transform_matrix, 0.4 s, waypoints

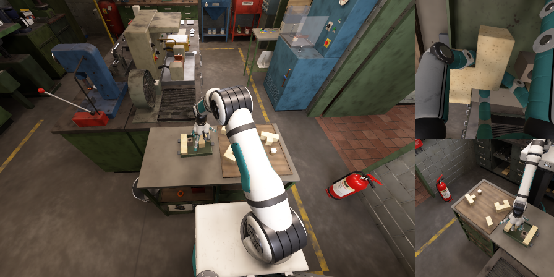R 652 175 72, 1 0 -100, 69 72 1, 42, tips 0 -28 145, 100 -33 140, 17 24 146, -17 23 146, -100 -32 140. Base. Camera 18 183 893, 60 -4 -80, -7 -100 0
matrix: -0.719 0.695 0.012 0.652 0.695 0.719 -0.003 0.175 -0.011 0.006 -1.000 0.072; gripper: 0.042; thumb: 0.000 -0.028 0.145; index: 0.100 -0.033 0.140; middle: 0.017 0.024 0.146; ring: -0.017 0.023 0.146; little: -0.100 -0.032 0.140
base: 0.000 0.000 0.000

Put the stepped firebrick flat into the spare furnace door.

matrix: -0.719 0.695 0.012 0.652 0.695 0.719 -0.004 0.175 -0.012 0.005 -1.000 0.061; gripper: 0.027; thumb: 0.000 -0.007 0.134; middle: 0.003 0.009 0.136; ring: -0.001 0.006 0.134
